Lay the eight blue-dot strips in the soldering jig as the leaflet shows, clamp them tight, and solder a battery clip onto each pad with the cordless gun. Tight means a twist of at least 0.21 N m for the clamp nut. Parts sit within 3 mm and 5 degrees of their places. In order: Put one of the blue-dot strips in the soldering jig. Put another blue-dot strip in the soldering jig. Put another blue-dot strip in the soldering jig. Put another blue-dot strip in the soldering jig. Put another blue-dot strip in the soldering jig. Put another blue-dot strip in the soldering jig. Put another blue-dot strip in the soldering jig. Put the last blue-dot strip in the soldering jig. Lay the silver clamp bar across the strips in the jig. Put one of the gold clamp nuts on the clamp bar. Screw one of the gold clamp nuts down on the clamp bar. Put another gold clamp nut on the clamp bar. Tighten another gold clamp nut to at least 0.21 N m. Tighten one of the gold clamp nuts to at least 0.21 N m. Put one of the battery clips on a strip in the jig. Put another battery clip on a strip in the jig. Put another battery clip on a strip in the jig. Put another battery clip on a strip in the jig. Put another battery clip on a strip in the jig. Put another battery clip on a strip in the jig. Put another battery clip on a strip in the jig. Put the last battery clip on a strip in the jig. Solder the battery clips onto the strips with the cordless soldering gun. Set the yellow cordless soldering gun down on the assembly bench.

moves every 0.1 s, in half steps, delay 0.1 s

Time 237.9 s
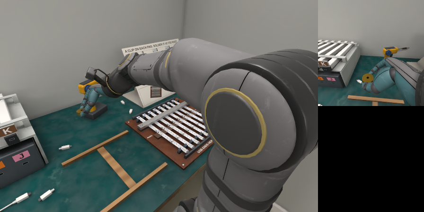C532 R450577354442573464451504587013t513522604i512557605m505538553e523522279

R609566593503448510500
R608572595503448510500
R606574596503450510500
R603574595503452510500
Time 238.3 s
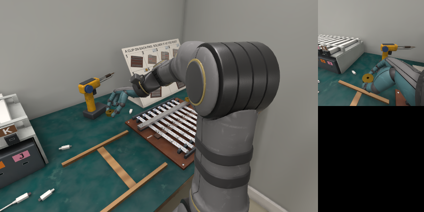C532 R466588368450571450429500570013t512522604i512557605m505538553e521525300

R600574591503454510500
R589570582502458508500
R572568568502462508500
R552562547502472506500
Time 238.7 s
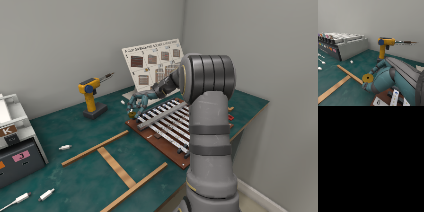C532 R480598381460570440415495552013t512522604i512557605m505538553e523537322

R531554528
R515540514
hold
hold
